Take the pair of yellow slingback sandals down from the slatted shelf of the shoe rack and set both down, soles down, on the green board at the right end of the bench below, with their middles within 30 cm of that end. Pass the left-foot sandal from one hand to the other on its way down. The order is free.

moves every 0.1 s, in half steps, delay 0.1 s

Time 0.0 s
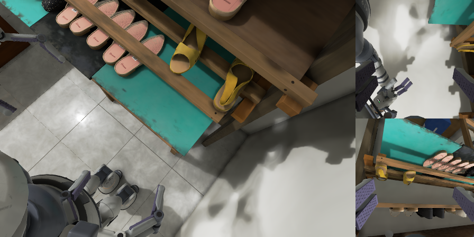C576 R484593241519566573403500525120e523584164 L441593286565561455558498582120e350599312

hold
R505500507501498499500 L501500501501502499500
R512502516502496494500e514510518 L501502501505504497500
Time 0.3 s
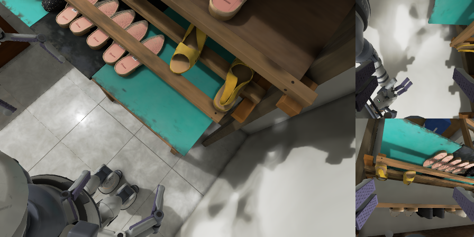C576 R484593241519566573403500525120e523584164 L441593286565561455558498582120e350599312

R526506537506494487500e527520532 L504504504509510492500
R539508559510490482500e535530542 L508506509515514489500
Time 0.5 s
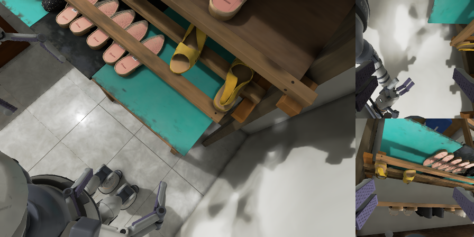C576 R485593243519565574403503523120e524585165 L441593286565561456559496581120e350599312

R551510578514486475500e535536533 L511506512520520483500
R559514587518484471500e531540525 L512506513524524482500
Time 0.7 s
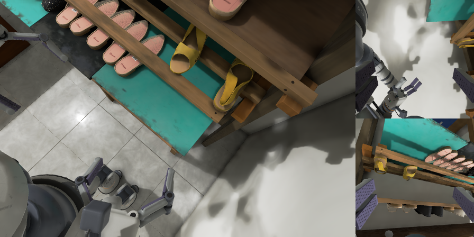C576 R490594249520561577402508520120e527587169 L442594287566561455563489577120e351600312

R559518590519484466500 L512508513526526480500
R558520589522484466500 L514508515526526480500
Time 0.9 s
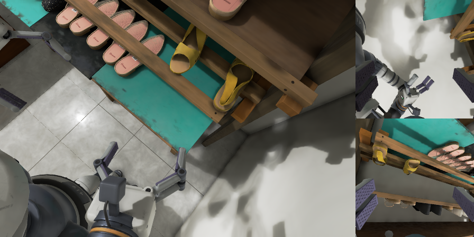C576 R495596258522554581403517515120e530591172 L443594289566560455568478570120e351601313

R553524587523484465500 L514510515527526479500
R549524583525486466500 L514508515527524479500
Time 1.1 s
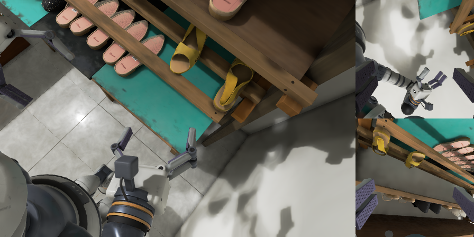C576 R501598267523546586404527511120e533594174 L444595290566560454572467561120e352601314

R543526578525488466500 L512508513526524480500
R537528576528488466500 L511508515526526480500
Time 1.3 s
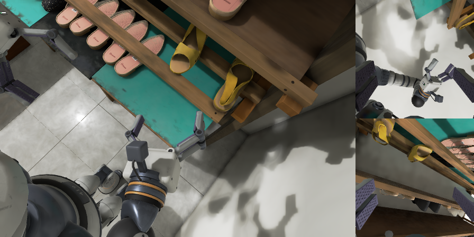C576 R505600275524537590408537509120e535598176 L446596291566559454574457551120e353601314

R531528570528486466500 L512508516526526480500
R525530565529486467500 L514508515527526479500
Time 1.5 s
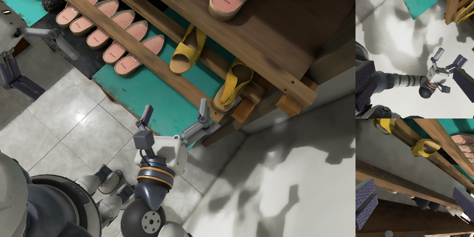C576 R509603283524527593412546509120e537602178 L447597293566559453575448540120e354602315

R520528558529488470500 L512508513527524479500
R515530553531486471500 L512508513527526479500
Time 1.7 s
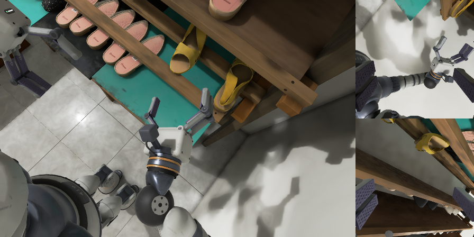C576 R511605289522516596417555510120e539607180 L448597294566559453574439529120e355602316

R511528545531486471500 L514508515526524480500
R508526536531484471500 L514508515526526480500
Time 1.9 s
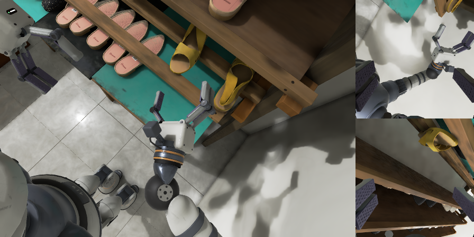C576 R513609295517501598423563513120e541616183 L449598296566558453571431513120e356603317

R506524529528484471500 L512508513526526480500
R504520525525484469500 L512508513526526480500e516510512
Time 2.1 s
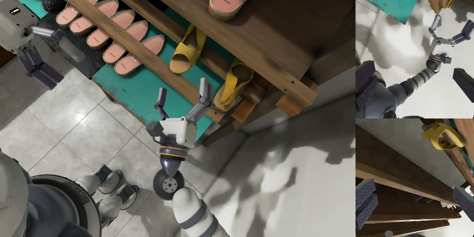C576 R513610297513493599427567514120e541619183 L450599297566558452568426504120e357604317

R504518520522484466500 L512508513527524479500e513512512
R501516514518484465500 L514510515527524479500
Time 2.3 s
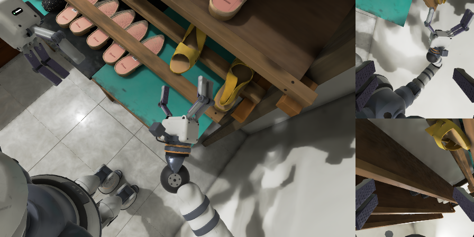C576 R513612300507484598434573516120e542625184 L452600298565558451562422491120e358604318

R499514510513482464500 L512508513527524479500
R499512510512482462500 L514510515527526481500
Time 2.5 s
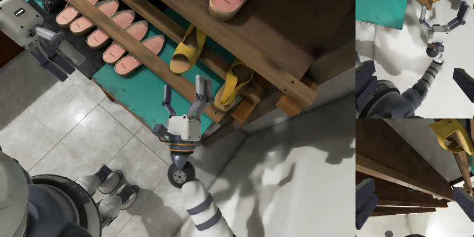C576 R513613301500478598442580517120e542629184 L453601300566558451555419479120e360605319

R501510508508484461500 L512508516527526481500
R499510507505484461500 L514510515526526480500
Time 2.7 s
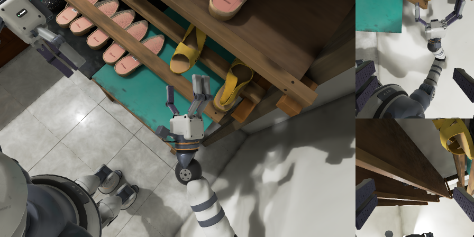C576 R513615302491476597452586517120e542633183 L454601301565558451548419467120e361606320

R498508506499486462500 L512508513526524480500
R498508509498486460500 L512508513527524479500
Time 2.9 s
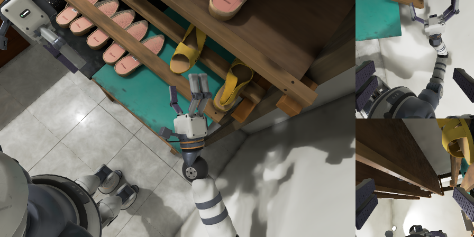C576 R513615303483476596463591516120e542635183 L455602303565558450538419456120e363606320

R498504509495488461500 L512508513527526479500
R499506510493488462500 L512508516526526480500
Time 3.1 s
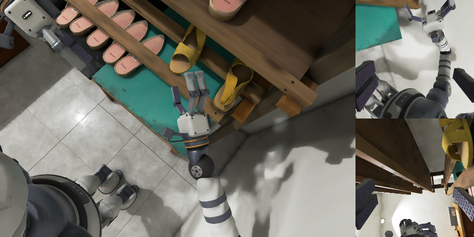C576 R513616303476480595475596514120e542636183 L456603304565558450529421446120e364607321

R499504510492490461500 L514510515526526480500
R501508511489490461500 L512508513526524480500
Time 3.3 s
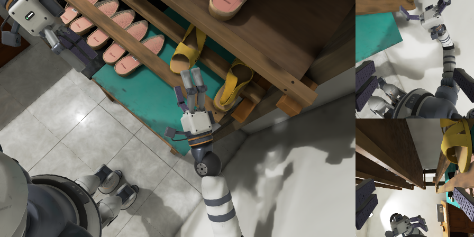C576 R513617305469487594491599510120e542636185 L458604306564558449515426435120e366608322

R499506513488492460500 L512508513527524479500
R498508514486492461500 L511508515527524479500e517510507
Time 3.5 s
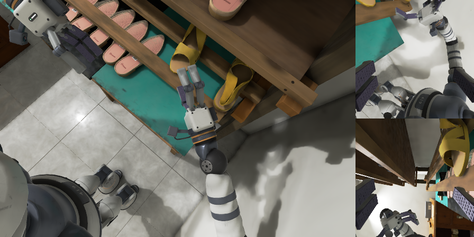C576 R513617306465493594500600507120e542634185 L459605307563558449507430429120e367608322

R498508514484494461500 L514510515526526480500e522512509
R501510517484496461500 L514510515527526481500e519510506
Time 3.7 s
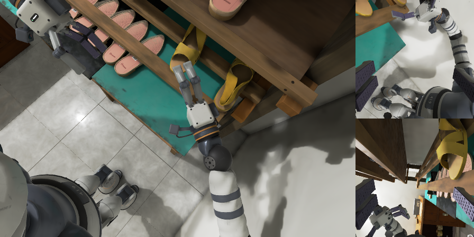C576 R512618307463502593514599503120e542630187 L460606308563558449496437423120e368609323

R501508517484498461500 L512508513526524480500e519506506
R501506517481498461500 L512506513527524479500
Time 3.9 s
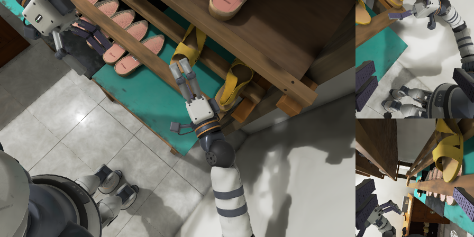C576 R513619309462512592527596498120e542626189 L461606310562559449485444418120e371610324

R500510518479500463500 L514510515526524480500
R501506520481502461500 L514506515527526479500
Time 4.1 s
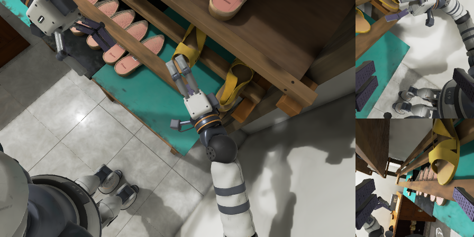C576 R513620310464523590539592493120e541621192 L463607311562559449474453415120e372610324

R500508518481502461500 L512508513527526479500
R498508520479504463500 L511510515526524480500
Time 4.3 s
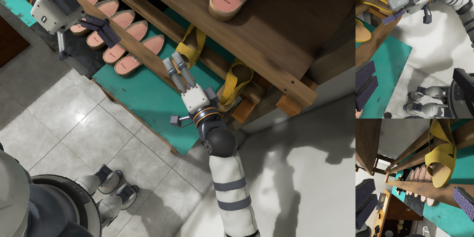C576 R513621312468532589550586487120e540615194 L464608312562559448463463414120e374611325

R497508519479504463500 L511510515527524481500
R497506519481506461500 L514508515526524480500
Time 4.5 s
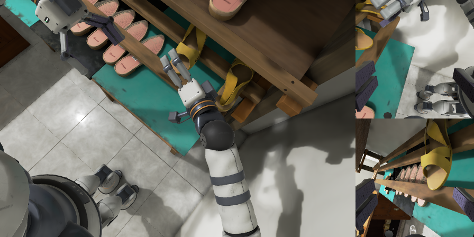C576 R512622314473542587560578481120e538609197 L465609314561560448454474415120e376611325

R495506517481506461500 L513508512526524480500
R495506517482508463500 L511508512524522482500
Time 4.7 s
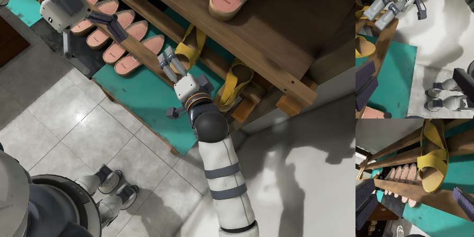C576 R512622316480550584569568476120e536604201 L466610315561560448446485418120e378612325

R494506516482508463500 L508506509518518486500
R494504516484508461500 L506504508512512489500
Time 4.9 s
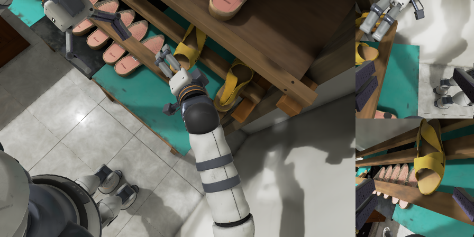C576 R512623318492559581578554469120e530596206 L467610317561561449438496422120e380612325

R494504513484508461500
R495504512484508461500e457462539 L501500501504500498500
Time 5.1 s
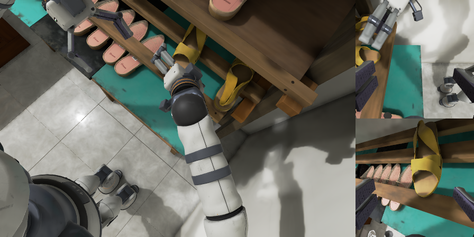C576 R511623319499562578582545465120e528593208 L468611317561561448436499423120e380612326

R496504510484508461500 L500500500e500504500
R498504509484508461500 Le504506501
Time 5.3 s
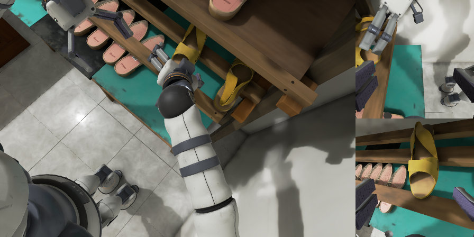C576 R511624320509566574586532461120e524589211 L468611317561561449436500423120e380612326

R500506506485508463500
R500502503488506465500
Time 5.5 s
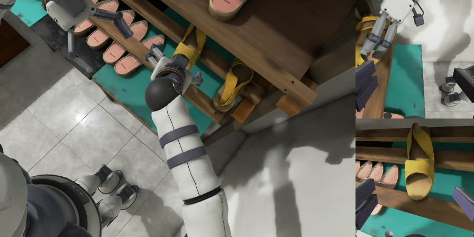C576 R511624321520568570589518457120e520586215 L468611317561561449436500423120e380613326

R501502501491506474500
R501502501492504482500
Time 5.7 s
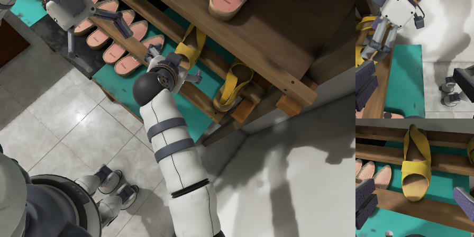C576 R511625321530568567589505455120e514583218 L468611317561561449436500423120e381613326

R501500501495502490500
hold
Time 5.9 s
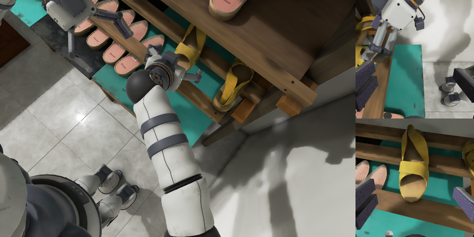C576 R511625321533568565589501454120e513582219 L468611317561561449436500423120e381613326

hold
R499502501
R504506514
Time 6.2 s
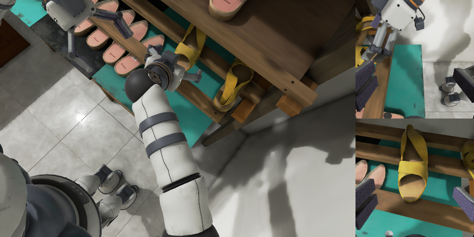C576 R511625321534568565589500454120e512582220 L468611317561561449436500423120e381613326

R513510530
R527518556
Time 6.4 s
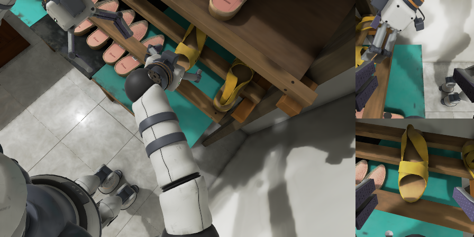C576 R511625322534568565589500454120e512582220 L468611317561561449436500423120e380613326

R539524577501500499500
R543530587e480558571
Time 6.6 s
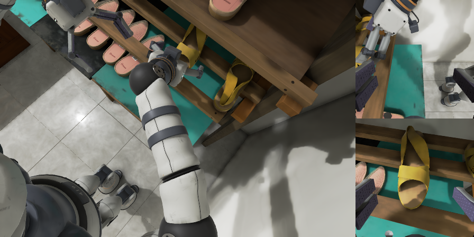C576 R513626327534568565589500454120e511585224 L468611317561561449436500423120e380613326

R542530585e477568571
R535528569
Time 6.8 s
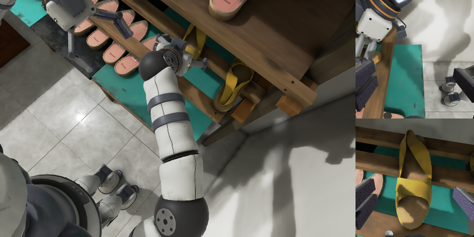C576 R517629335534568565589500454120e509590231 L468611317561561450436500423120e381613326

R527520554
R518516534
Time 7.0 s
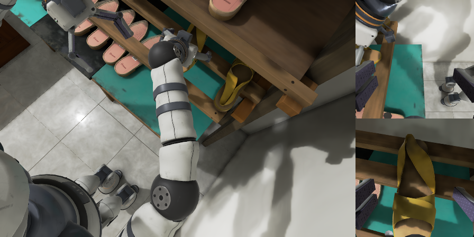C576 R521632342534569565589500454120e506597238 L468611317561561449436500423120e381613326

R511512521
R505506510
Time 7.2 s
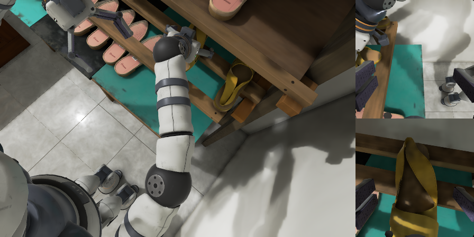C576 R523634346534568565589500454120e504600241 L468611317561561449436500423120e381613326

R502502504
hold
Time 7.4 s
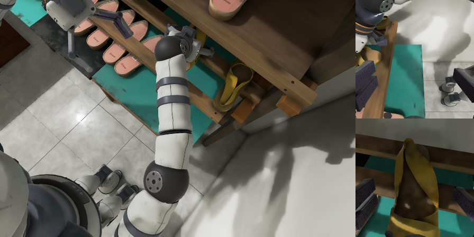C576 R524635347534568565589500454120e503601242 L468611317561561449436500423120e381613326

R501500501500500500460
R500500500500500500460
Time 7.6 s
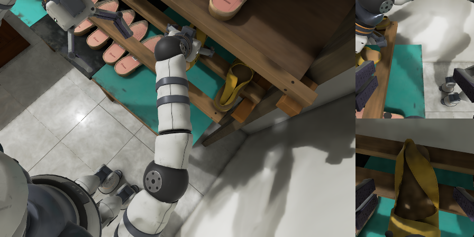C576 R524635347534568565589500454120e503602242 L468611317561561449436500423120e381613326

R500500500501500501460
hold
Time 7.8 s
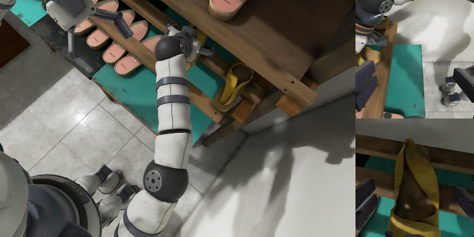C576 R523635347534568565589500454120e503602243 L468611317561561449436500423120e381613326

R500500500500500500500
R500500500500500500460
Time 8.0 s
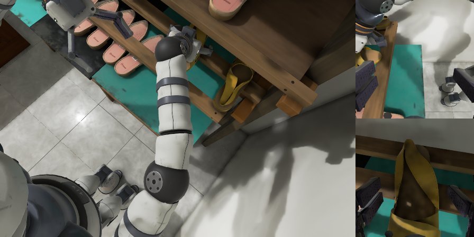C576 R524635347534567566589501454095e503601242 L468611317561561449436500423120e381613326

R500500500500500500460
R500500500500500500460
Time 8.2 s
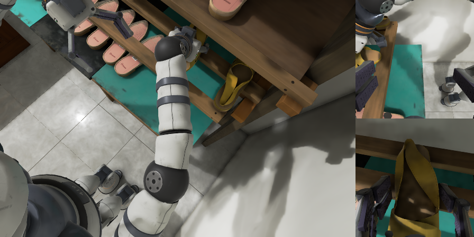C576 R524635347534567566589500454080e503602242 L468611317561561449436500423120e381613326

R500500500500500500460
R500500500500500500460
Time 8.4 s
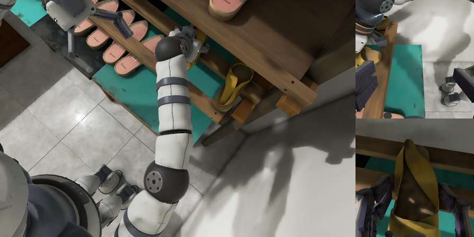C576 R524635347534567566589500454074e503602242 L468611317561561449436500423120e381613326

R500500500500500500460
R500500500500500500490
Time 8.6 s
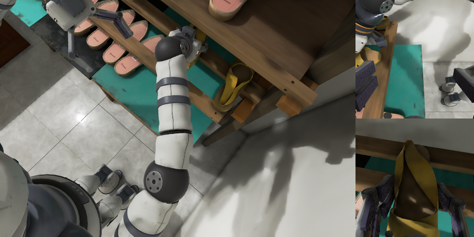C576 R524635347534567566589501454071e503601242 L468611317561561449436500423120e381613326

R500500500500500500490
R500492500500500500490
R500484500
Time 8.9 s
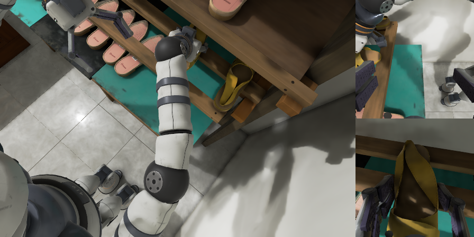C576 R524635347534567566589501454071e503601242 L468611317561561449436500423120e381613326

R500478500
R500480500
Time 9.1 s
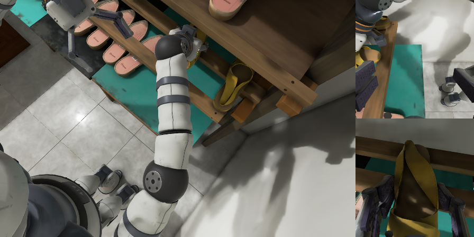C576 R524633347534568566589501454071e503601242 L468611317561561449436500423120e381613326

R500486500
hold
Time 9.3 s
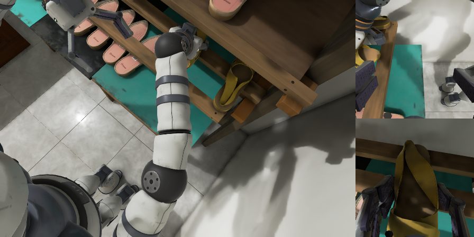C576 R524631347534567566589501454071e502601243 L468611317561561449436500423120e381613326

hold
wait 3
R497498495500496500500
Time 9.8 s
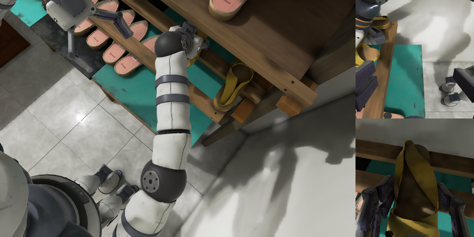C576 R524631347534567566589501454071e502601243 L468611317561561449436500423120e381613326

R491498489500492500500
R485498478500484500500
